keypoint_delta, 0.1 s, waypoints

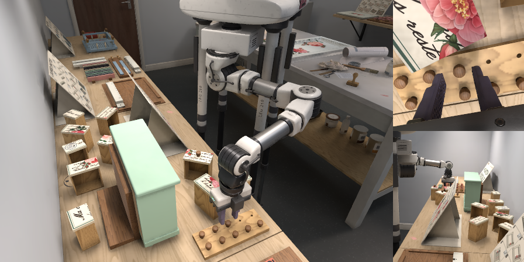R 95 663 533, 0 100 0, 90 0 45, 36. Base. Camera 718, 0 55 83, 100 0 0

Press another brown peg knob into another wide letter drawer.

R501523499499500500499501500
